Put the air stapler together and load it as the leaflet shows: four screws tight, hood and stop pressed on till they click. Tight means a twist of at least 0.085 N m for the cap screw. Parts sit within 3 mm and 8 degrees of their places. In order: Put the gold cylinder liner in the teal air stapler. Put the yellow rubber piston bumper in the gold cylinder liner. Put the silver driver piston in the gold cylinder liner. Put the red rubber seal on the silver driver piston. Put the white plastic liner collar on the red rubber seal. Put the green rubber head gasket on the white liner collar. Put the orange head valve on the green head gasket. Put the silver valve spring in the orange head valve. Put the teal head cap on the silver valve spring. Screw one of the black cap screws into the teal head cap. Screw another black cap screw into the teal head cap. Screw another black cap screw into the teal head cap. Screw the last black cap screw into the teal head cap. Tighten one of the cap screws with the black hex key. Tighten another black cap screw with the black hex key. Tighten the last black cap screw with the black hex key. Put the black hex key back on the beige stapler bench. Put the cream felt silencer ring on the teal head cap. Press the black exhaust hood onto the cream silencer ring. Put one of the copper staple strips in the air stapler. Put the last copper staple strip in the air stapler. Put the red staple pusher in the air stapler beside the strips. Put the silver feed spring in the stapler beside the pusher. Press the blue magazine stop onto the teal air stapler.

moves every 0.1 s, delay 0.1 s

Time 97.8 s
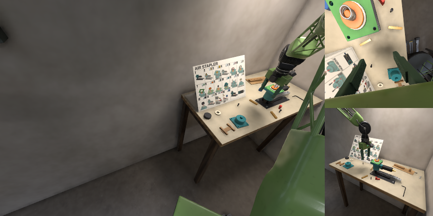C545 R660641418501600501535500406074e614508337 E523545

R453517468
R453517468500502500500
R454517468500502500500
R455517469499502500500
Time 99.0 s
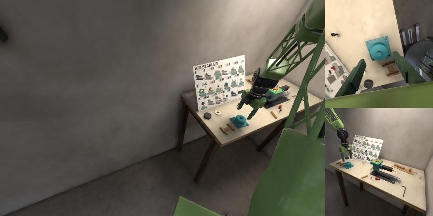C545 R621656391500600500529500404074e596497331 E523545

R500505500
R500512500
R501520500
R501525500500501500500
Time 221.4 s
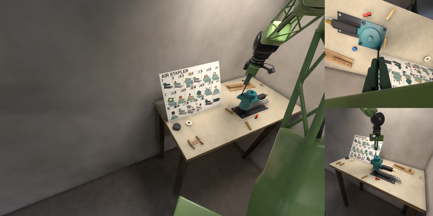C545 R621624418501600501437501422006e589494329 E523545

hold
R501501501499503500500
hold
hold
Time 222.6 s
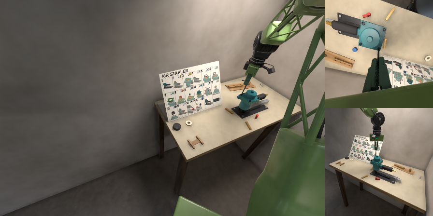C545 R621624418501600500439501420005e589494329 E523545

R499485483500503500500
R501489477500503500500
R504491473499504500500
R510495476499504500500
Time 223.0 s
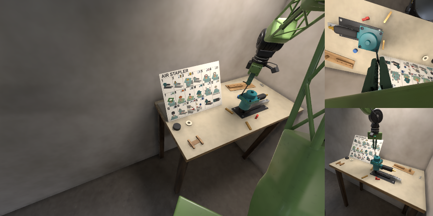C545 R622620412501600501438502422006e588490323 E523545

R514500482499503500500
R513501487
R508500491500502500500
R504500496
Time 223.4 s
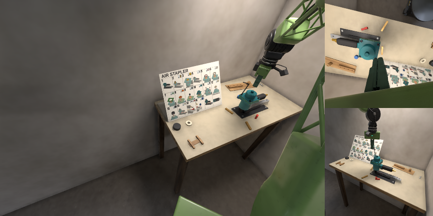C545 R626618404501600501434501425000e589487318 E523545

hold
hold
hold
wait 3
R499499503500500500526
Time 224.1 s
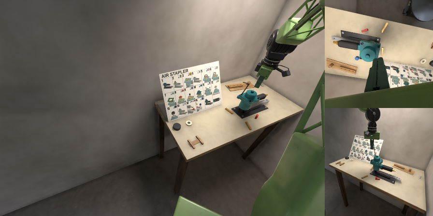C545 R627618403501600501433501425000e590487317 E523545

R497498506
R494497513502498501500
R491497518503495501500
R490497522505493501500
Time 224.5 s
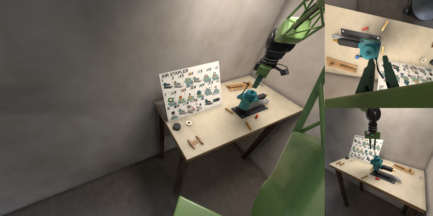C545 R626618406501600502434502425026e589487318 E523545

R489498522506493501500
R492499516506494501500
R495500510504496501500
R498500505
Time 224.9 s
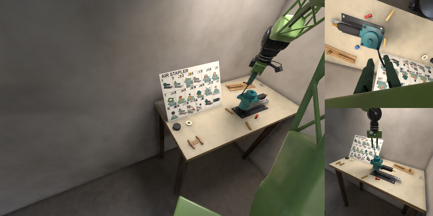C545 R622617414499600509442507419026e588488320 E523545

hold
R500500500
hold
hold
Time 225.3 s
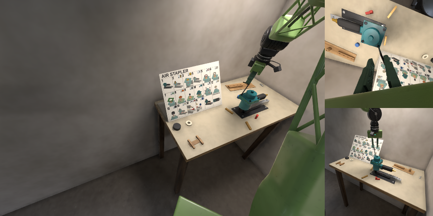C545 R621617416498599511443508418026e588488320 E523545

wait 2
R500500499501498499500
R499500498503496498500
R498500496505494498500
R498500496505493497500
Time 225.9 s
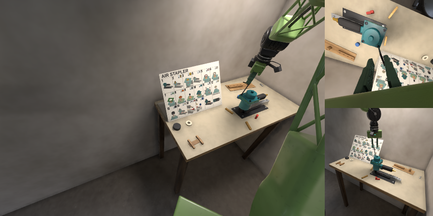C545 R621617415499599512445510417026e587488319 E523545

R499502496505494497500
R499504498504495498500
R500507500
R500509502
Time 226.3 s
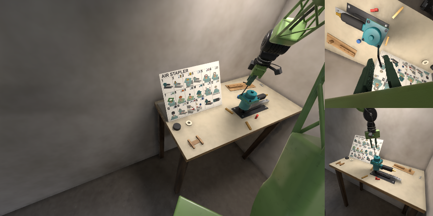C545 R621618414502598519454518413026e586486316 E523545

R500512502
R500512502
R500510502
R500506502
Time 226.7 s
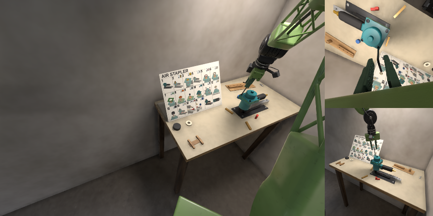C545 R621622415502598520454518413026e587487318 E523545

R500502500
hold
R500500500
hold
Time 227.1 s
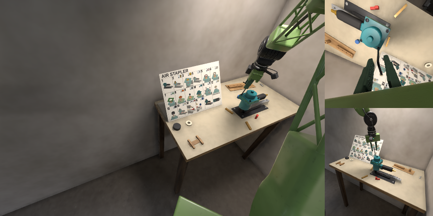C545 R621624415502598520454518413026e588488320 E523545

hold
hold
hold
R500500500500500500474
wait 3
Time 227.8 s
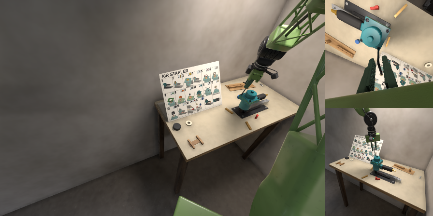C545 R621624415502598520454518413013e588488320 E523545

hold
hold
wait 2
R500500502496500500500
R500500504492500500500
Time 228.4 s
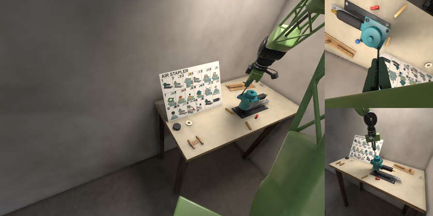C545 R621624415502598520454518413005e588488320 E523545

R500501506490499499500
R500500506489499499500
R500499506490500500500
R500498504493500500500
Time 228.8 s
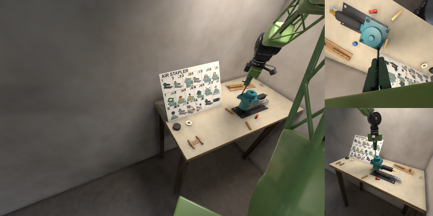C545 R621624417502600504455504411005e588493328 E523545

R500497502
R500496501
R500497500500500500500
hold
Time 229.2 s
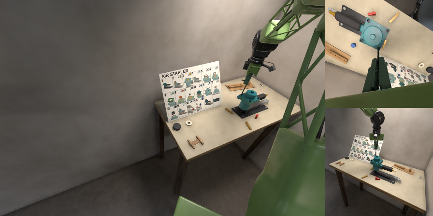C545 R621623418502600500455501411005e588493329 E523545

hold
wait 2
R500498500
R500496498500501500500
R500493492500504500500
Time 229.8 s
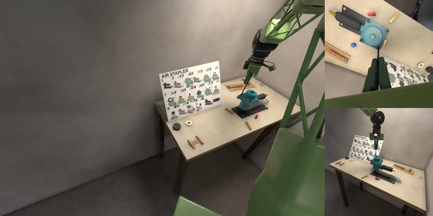C545 R621622418502600499455500411005e588493328 E523545

R501492485500507500500
R503493478500509500500
R506495476500511500500
R511497478500512500500
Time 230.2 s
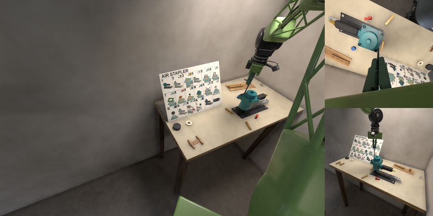C545 R622619411502600499445501416005e587489321 E523545

R514499482499511500500
R513500487499509500500
R509500491500506500500
R504500496
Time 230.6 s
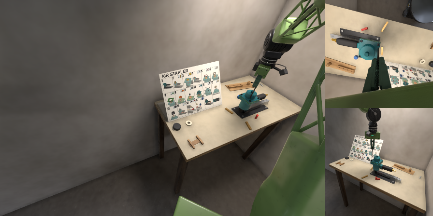C545 R626619404502600499434500425005e589488318 E523545

hold
hold
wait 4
R500503500
R500507500
